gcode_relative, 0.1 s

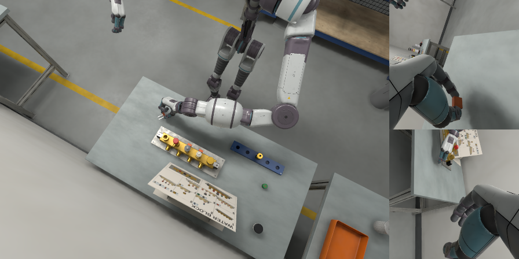R 418 -596 267, 40 -29 -87, 58 82 -1, 48, tips 22 24 153, 30 92 155, 6 92 154. L 631 -133 44, 48 -22 -85, 28 96 -8, 6, tips 19 -38 153, 27 -75 155, 9 -54 83. Camera 925 260 1219, -26 -15 -95, -56 83 2

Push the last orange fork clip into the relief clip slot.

T2 G91 G1 X2.7 Y18.0 Z7.5 A0.0 B0.0 C2.7 S0.0
T2 M100 (thumb) 1.5 -1.2 -0.6
